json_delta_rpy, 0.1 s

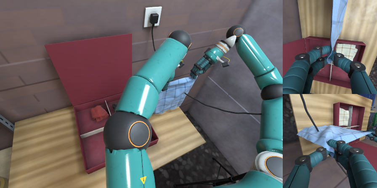R 540 -334 1018, 4 61 -79, 5 79 61, 0, tips 0 -4 146, 12 4 148, -12 3 147. L 559 -119 1017, 20 -2 -98, -98 10 -20, 0, tips 0 5 146, 12 -6 148, -12 -1 147. Base. Camera 252 191 1447, 53 -39 -75, -51 -85 8

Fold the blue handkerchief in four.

{"right": {"position": {"x": 4.4, "y": -0.2, "z": -2.3}, "rotation": {"roll": -0.5, "pitch": 0.1, "yaw": 0.4}}, "left": {"position": {"x": 4.6, "y": -0.2, "z": -2.1}, "rotation": {"roll": 0.1, "pitch": -0.7, "yaw": 0.0}}}
